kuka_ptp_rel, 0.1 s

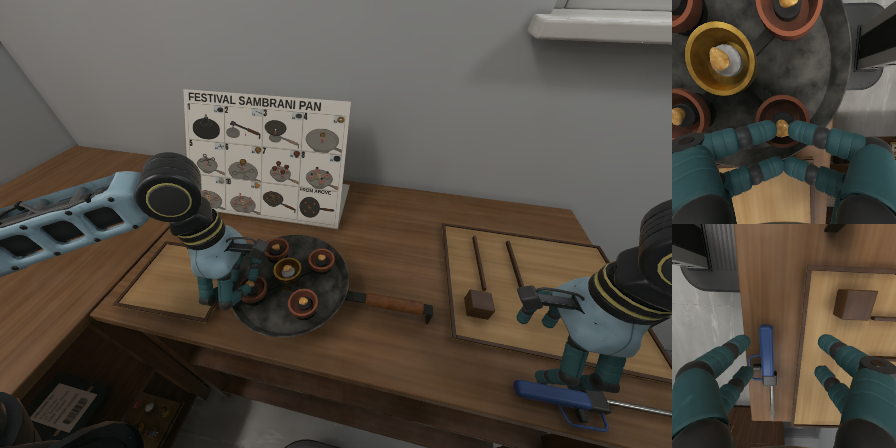R joints 65 74 -53 137 94 -103 59, 334 -247 105, 0 0 -100, 100 4 0, 66, tips 19 -41 132, 19 41 131, -19 41 131, -19 -41 131. L joints 66 79 -62 135 96 -89 53, 345 231 78, 0 -17 -98, -100 3 0, 8, tips 19 11 109, 19 -14 109, -19 -7 108, -19 7 108. Torso joints 550. Base. Head 12 45. Camera 132 17 493, 69 15 -71, 21 -98 0

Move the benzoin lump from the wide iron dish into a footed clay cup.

R: GRIP(65.8)
L: PTP_REL {A1 -0.13, A2 0.00, A3 -0.09, A4 0.00, A5 -0.17, A6 0.14, A7 -0.03}
L: GRIP(4.9)
